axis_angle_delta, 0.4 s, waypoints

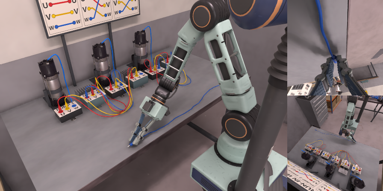R 356 219 33, -4 73 -68, -100 -7 -2, 11. Base. Camera -204 596 715, 65 -51 -56, -63 -77 -4

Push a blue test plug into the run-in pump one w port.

position: 7.9 2.0 7.4; rotation: -0.49 -0.64 0.59 24.9; gripper: 0.0
base: 0.0 0.0 0.0
